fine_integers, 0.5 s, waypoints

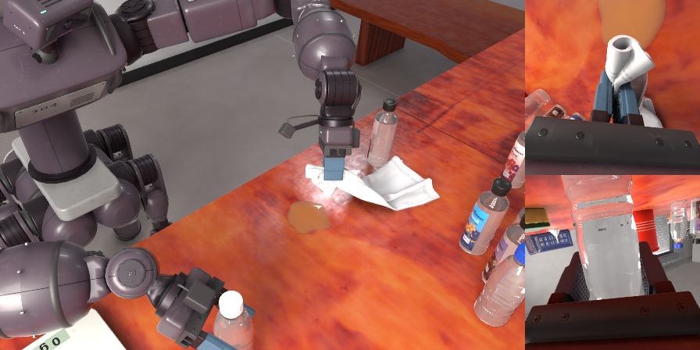R 925 -16 92, 78 45 -44, -50 87 -1, 55. L 776 352 96, 32 -27 -91, -69 58 -42, 6. Camera 1203 -199 697, -57 48 -66, 64 76 0
92457,-1641,9164,-5307,19699,3230,5507,77606,35155,9562,-12230,26297,-5817,612

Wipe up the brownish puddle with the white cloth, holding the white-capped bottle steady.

92439,-1618,9167,-5292,19704,3273,4904,78030,31823,5991,-12176,26282,-6413,699
